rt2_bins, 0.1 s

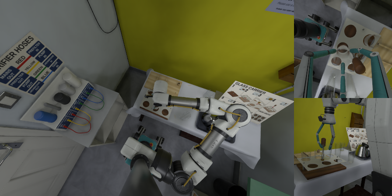R 401 83 171, -1 0 -100, 100 -3 -1, 55, tips 0 -33 199, 29 17 199, -31 18 199. Base. Camera 135 23 994, 31 18 -93, 48 -88 0

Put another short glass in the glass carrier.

0 128 128 127 128 128 128 196 128 128 128 128 128 128 128 128 128 128 128 128
